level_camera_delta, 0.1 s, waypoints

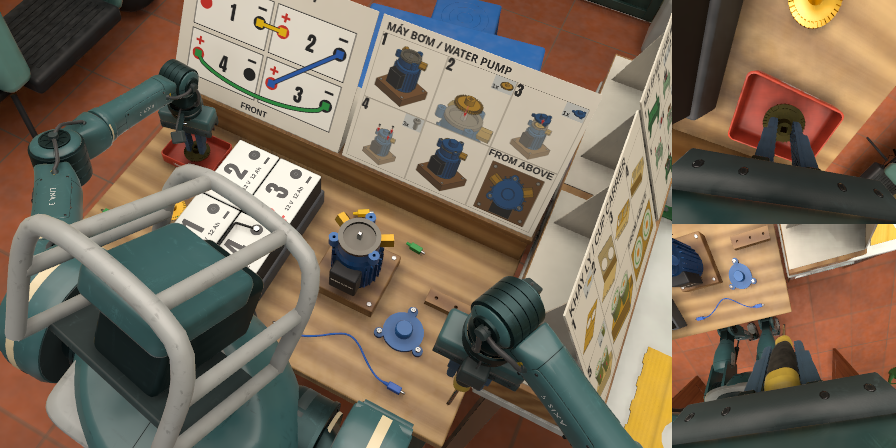R 205 836 279, 0 100 0, 89 0 -46, 29. L -275 1126 888, 1 100 0, -96 1 27, 19. Base. Camera 1163, 3 85 52, 100 -3 0

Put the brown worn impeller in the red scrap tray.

R500500500500500500471 L500503500500500500482 B500500500
